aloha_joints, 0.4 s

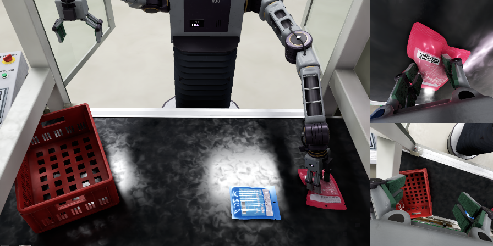R joints 139 52 -113 71 -68 115 -163, 559 -441 1252, 0 0 -100, 0 100 0, 112. L joints 86 22 -105 28 -94 67 -123, 828 409 805, 23 25 -94, -72 69 1, 58. Torso joints 255. Camera 1510 -82 1879, -67 -1 -74, -1 100 0
[1.499, 0.384, -1.839, 0.493, -1.634, 1.173, -2.152, 0.51, 2.433, 0.914, -1.976, 1.234, -1.185, 2.015, -2.839, 1.00, 0.255]

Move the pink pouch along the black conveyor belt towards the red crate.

[1.574, 0.457, -1.845, 0.650, -1.649, 1.224, -2.084, 0.34, 2.435, 0.916, -1.975, 1.237, -1.185, 2.016, -2.838, 1.00, 0.255]
